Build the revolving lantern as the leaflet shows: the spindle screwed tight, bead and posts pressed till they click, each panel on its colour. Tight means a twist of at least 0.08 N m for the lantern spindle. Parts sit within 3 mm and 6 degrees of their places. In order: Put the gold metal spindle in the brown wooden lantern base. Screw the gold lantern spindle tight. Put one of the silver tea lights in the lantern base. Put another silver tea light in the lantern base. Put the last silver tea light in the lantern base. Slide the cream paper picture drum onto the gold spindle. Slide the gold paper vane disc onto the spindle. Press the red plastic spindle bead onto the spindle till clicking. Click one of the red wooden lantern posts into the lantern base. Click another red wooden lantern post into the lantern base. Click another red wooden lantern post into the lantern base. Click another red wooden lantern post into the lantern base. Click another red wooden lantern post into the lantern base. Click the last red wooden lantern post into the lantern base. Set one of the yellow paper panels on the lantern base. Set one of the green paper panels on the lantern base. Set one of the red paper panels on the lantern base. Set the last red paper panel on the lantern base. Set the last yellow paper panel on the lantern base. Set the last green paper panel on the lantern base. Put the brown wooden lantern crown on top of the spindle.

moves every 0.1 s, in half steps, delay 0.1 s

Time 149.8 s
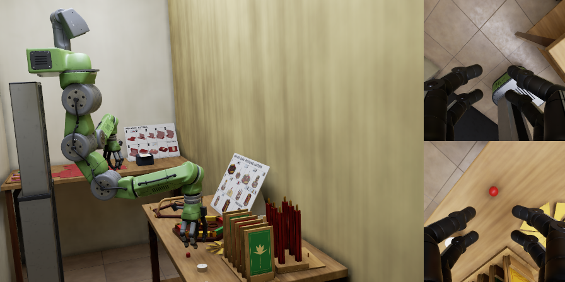C508 R480644614500600501546499589044t518470646i518530646m482530646r482470646e405586622 L362609823500600499589500454030t518523647i518477647m482477647r482523647e358560748

R518510401
R513512426
R509512452
R504508476
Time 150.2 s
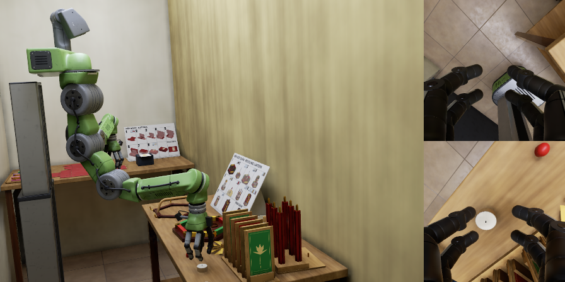C508 R484646596500600500546500589044t518470646i518530646m482530646r482470646e410585617 L362609823499600499589500454030t518523647i518477647m482477647r482523647e358560748

R502504490
hold
hold
hold
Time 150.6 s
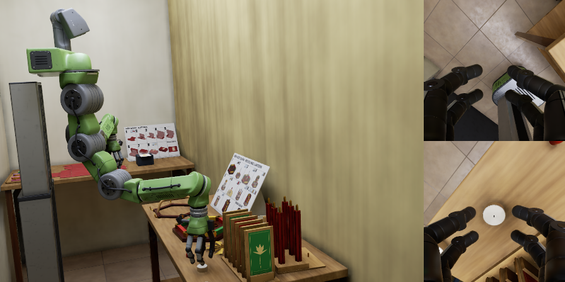C508 R485647594500600500546500589044t518470646i518530646m482530646r482470646e411585617 L362609823499600499589500454030t518523647i518477647m482477647r482523647e358560748

R498514496t500504500i500495500m500495500r500505500
R496528495
R496532495t500504500r500505500
R498528496t500504500i500496500m500496500r500505500
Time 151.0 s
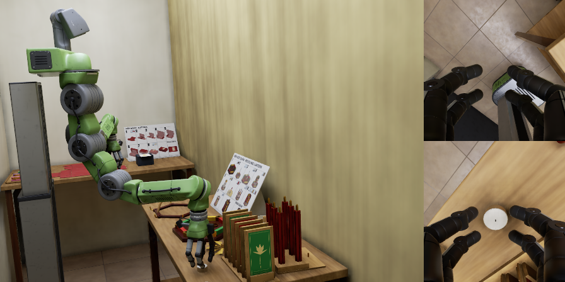C508 R484652593500600500546500589036t518474646i518526646m482526646r482474646e411586617 L362609823499600499589500454030t518523647i518477647m482477647r482523647e358560748

R498520499t500504500i500496500m500496500r500505500
R498510499t500504500i500496500m500496500r500505500
R498502499t500504500i500496500m500496500r500505500
R498500499t500504500i500496500m500496500r500504500
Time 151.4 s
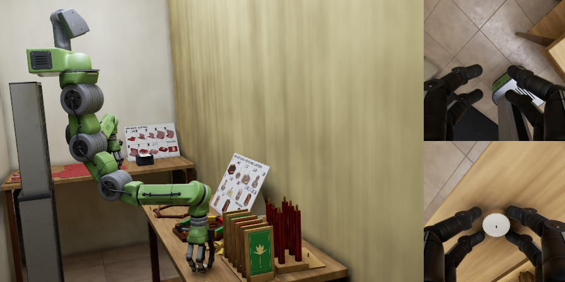C508 R484655593500600499546500589027t518479646i518521646m482521646r482480646e411586617 L362609823499600499589500454030t518523647i518477647m482477647r482523647e358560748

Rt500504500i500496500m500496500r500505500
Rt500504500i500496500m500496500r500505500
Rt500504500i500496500m500496500r500505500
Rt500504500i500501500m500496500r500499500
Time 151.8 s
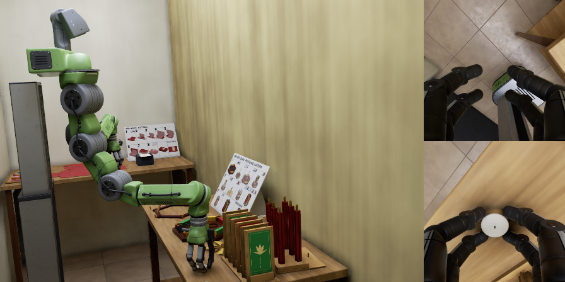C508 R484655593500600499546500589018t518483646i518518647m482517647r482484647e411586617 L362609823499600499589500454030t518523647i518477647m482477647r482523647e358560748

Rt500501500i500497499m500497499r500503499
Rt500504498i500491497m500493497r500508497
Rt500507497i500486495m500488495r500514495
Rt500508497r500513495
